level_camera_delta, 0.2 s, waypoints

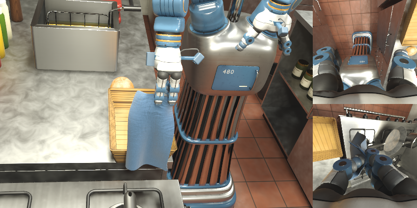R 85 511 669, 6 91 -42, 11 -43 -90, 0, tips 0 -12 116, 16 9 120, -17 9 120. L 388 488 927, 0 100 0, -99 0 -12, 115, tips 0 72 116, 15 -71 117, -15 -71 117. Camera 825, 8 63 77, 99 -12 0

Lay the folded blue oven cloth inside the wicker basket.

R501526490501501500500t500512492i499490495m502490495 L500500500
